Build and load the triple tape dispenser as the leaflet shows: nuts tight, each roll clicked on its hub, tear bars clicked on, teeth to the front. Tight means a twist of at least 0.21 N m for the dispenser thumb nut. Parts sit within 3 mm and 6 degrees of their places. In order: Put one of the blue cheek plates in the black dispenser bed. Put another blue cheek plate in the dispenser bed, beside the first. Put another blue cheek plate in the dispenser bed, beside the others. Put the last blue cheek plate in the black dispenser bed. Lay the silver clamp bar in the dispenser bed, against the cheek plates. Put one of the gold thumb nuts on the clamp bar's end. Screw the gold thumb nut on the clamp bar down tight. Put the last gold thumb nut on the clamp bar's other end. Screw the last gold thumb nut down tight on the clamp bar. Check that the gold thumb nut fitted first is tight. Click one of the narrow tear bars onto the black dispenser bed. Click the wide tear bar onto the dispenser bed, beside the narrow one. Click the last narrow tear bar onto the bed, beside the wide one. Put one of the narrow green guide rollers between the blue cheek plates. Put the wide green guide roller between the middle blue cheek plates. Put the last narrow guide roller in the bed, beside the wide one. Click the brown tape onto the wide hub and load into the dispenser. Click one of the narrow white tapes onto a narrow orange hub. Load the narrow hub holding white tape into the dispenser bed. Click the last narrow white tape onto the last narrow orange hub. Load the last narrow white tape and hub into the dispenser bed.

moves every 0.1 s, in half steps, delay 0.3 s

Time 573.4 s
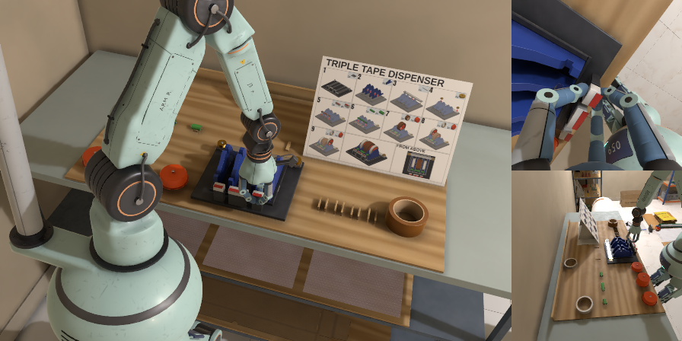C543 R508739478500600500471500404008t500477646i506504646m494504646e477596463

R500494500
R500488500
R500486500
R499486502
R500488500
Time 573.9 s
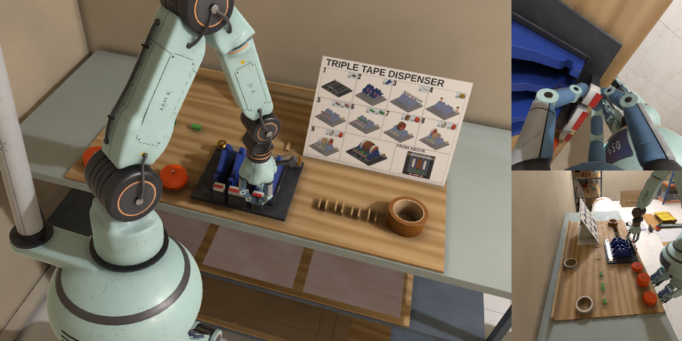C543 R508738478500600499471500404008t500477646i506504646m494504646e477596463

R500490500
R500488500
R501488498
R501488498
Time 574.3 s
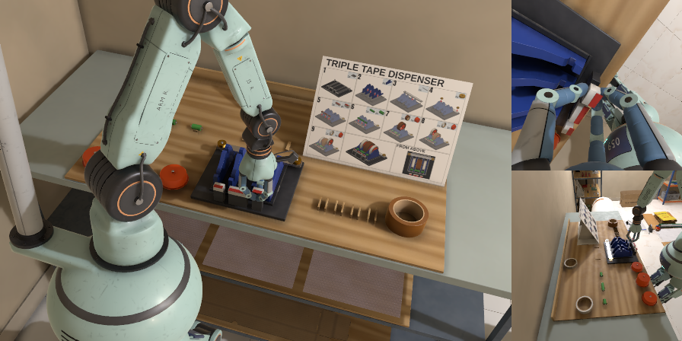C543 R508735478500600500471500404008t500477646i506504646m494504646e474594461

R500488500
R500496500
R500504500
R500508500
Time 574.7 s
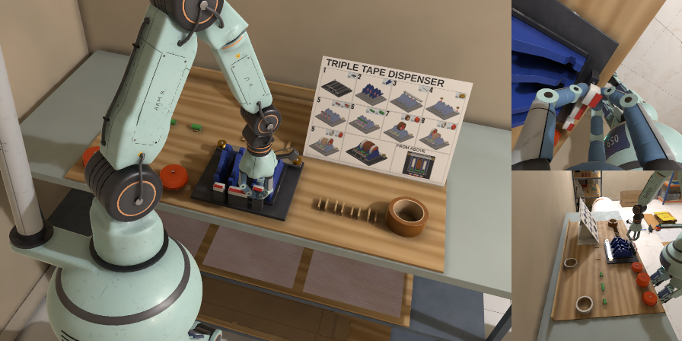C543 R508733478500600500472500404008t500477646i506504646m494504646e472593459

R500510500
R500510500
R500508500
R500508500
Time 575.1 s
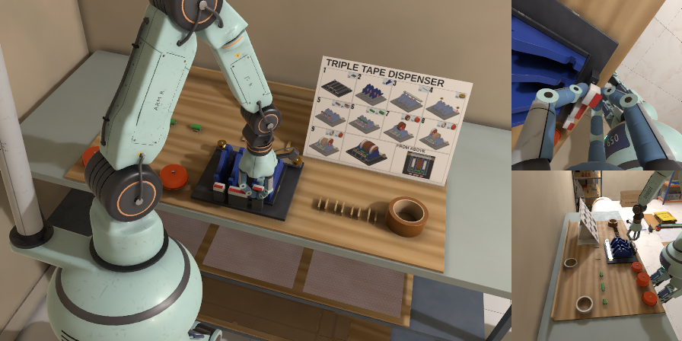C543 R508733478500600500471500404008t500477646i506504646m494504646e473593460

R501510498
R501510498
R501508498
hold
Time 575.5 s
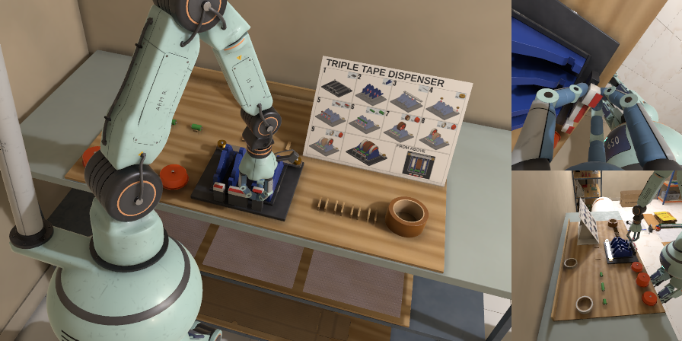C543 R508735478500600499471499404008t500477646i505504646m494504646e474594461

hold
hold
hold
hold
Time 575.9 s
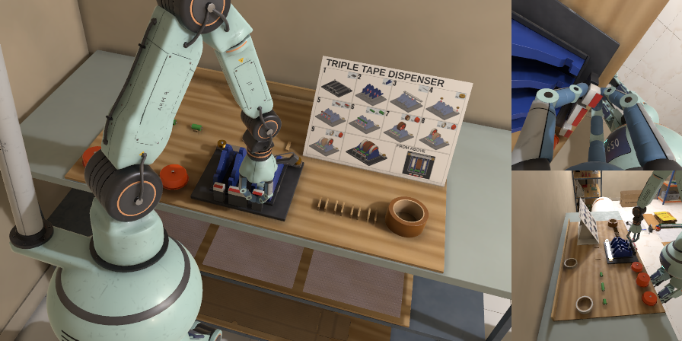C543 R509737477500600500471500404008t500477646i505504646m494504646e475595462

R499502502
hold
R499502502
hold
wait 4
